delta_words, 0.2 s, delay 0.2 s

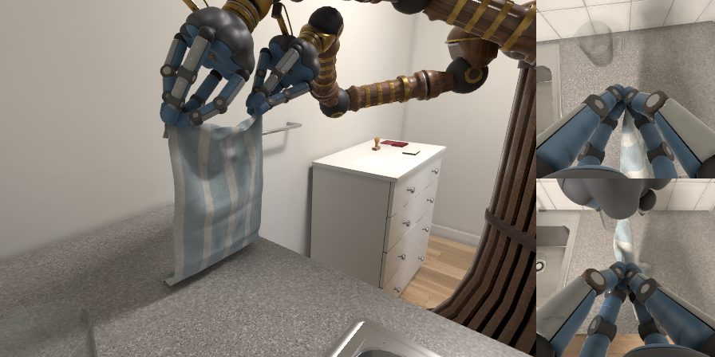R -20 50 624, -56 56 -62, -26 59 77, 4, tips 0 -10 183, 9 1 183, 1 13 185, -10 0 184. L -146 52 484, -52 74 -42, -85 -48 21, 0, tips 0 5 180, 11 -4 184, -1 -14 179, -14 1 179. Camera 1318, -1 32 95, 100 2 0

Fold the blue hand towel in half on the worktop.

R right 57 down 63 near 55 tipaway 0 close 4t500513493i486500493m499483492r516500493 L right 57 down 62 near 53 tipaway 0t500494497i485503492m501506497r505500498
